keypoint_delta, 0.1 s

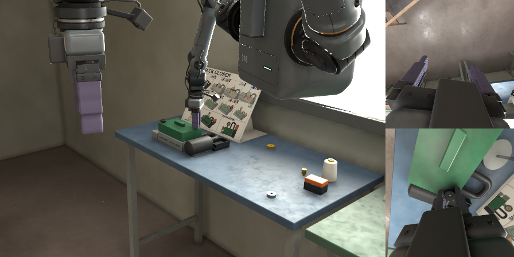R 19 625 1816, 0 100 0, 23 0 97, 24. L -152 197 620, 0 100 0, -31 0 95, 94. Base. Camera 1550, 0 33 94, 100 -1 0

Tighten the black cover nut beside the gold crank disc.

R499500501499500523499500472 L500500500 B500500500
